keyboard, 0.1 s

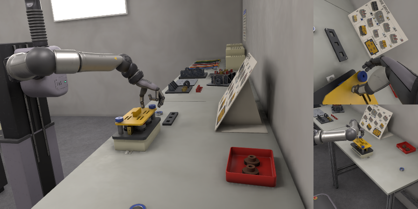R -39 266 1009, 0 100 -1, 100 0 5, 51, tips 13 3 104, 20 67 106, 6 66 105, -8 33 55. Base. Camera 380, -2 25 97, 100 8 0

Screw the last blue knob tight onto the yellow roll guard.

> s1 q10 x8 thumb 0 2 0
